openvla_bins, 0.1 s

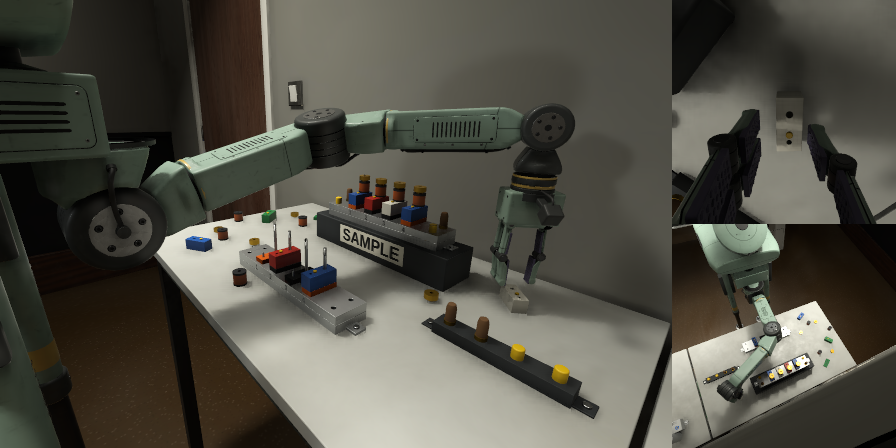R 316 84 588, -2 95 31, 99 5 -10, 40. Base. Camera 1175, 1 -95 -32

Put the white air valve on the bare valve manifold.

128 128 128 128 128 128 85 128 128 128
